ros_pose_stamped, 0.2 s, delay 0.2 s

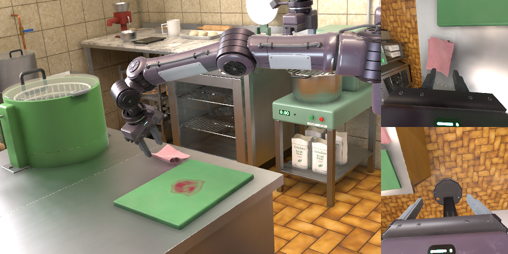R 375 31 1152, 0 0 -100, 0 -100 0, 110. L 670 372 925, 9 -43 -90, 0 90 -43, 42. Camera -352 1247 1443, 66 -67 -33, -73 -68 -9
right_pose: {position: {x: 0.3746, y: 0.0306, z: 1.1515}, orientation: {x: 1.000, y: 0.000, z: -0.001, w: 0.001}}
right_gripper: {position: 0.1100}
left_pose: {position: {x: 0.6705, y: 0.3724, z: 0.9246}, orientation: {x: -0.010, y: 0.974, z: -0.223, w: 0.043}}
left_gripper: {position: 0.0420}

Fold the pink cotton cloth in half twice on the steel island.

right_pose: {position: {x: 0.3743, y: 0.0306, z: 1.1516}, orientation: {x: 1.000, y: 0.000, z: -0.001, w: 0.001}}
left_pose: {position: {x: 0.6566, y: 0.3599, z: 0.9486}, orientation: {x: -0.120, y: 0.987, z: -0.103, w: 0.029}}
left_gripper: {position: 0.0884}
